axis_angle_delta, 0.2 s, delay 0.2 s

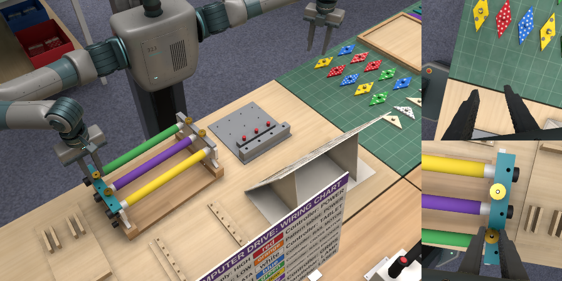R 484 -415 1025, 0 0 -100, 14 -99 0, 23. L 397 498 1060, 0 0 -100, 87 50 0, 45. Base. Camera 1224 -378 1902, -58 28 -76, 49 87 -6

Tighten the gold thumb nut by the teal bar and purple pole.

right position: 0.2 0.0 -0.1; rotation: 0.00 0.00 -1.00 56.6; gripper: 0.0
left position: 0.0 0.0 0.0
base: 0.0 0.0 0.0
